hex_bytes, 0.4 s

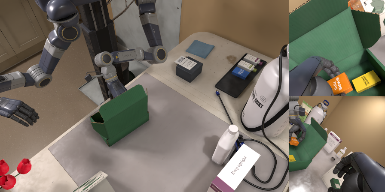R -503 719 507, 45 88 -13, 85 -47 -24, 31, tips 15 24 125, 21 70 126, 4 69 125, -13 70 121, -28 72 109. L -185 845 647, -12 99 -11, -66 0 75, 34, tips 15 -21 124, 24 -70 125, 6 -71 125, -10 -42 56, -22 -42 51. Base. Camera 1719, -5 76 64, 100 6 0

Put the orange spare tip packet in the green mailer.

7FE7FC7FF800800800ADC800800800800800800800800800800800800800800800A73782A9E7F27FC893CC0800800800800800800800800800800800800800800800800800800
